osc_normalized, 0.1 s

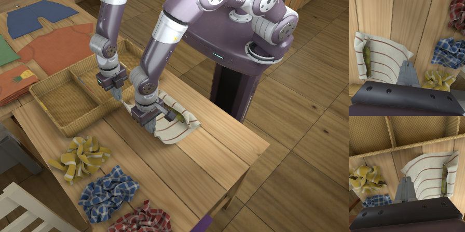R 481 -131 166, 1 0 -100, -100 0 -1, 2. L 486 69 163, 1 0 -100, 100 0 1, 2. Base. Camera 743 462 831, -42 -44 -79, -72 69 -1

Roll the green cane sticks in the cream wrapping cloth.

[-0.068, 0.003, 0.063, 0.005, 0.007, 0.000, 1.00, -0.067, 0.001, 0.064, -0.001, 0.004, 0.000, 1.00, 0.000, 0.000, 0.000]
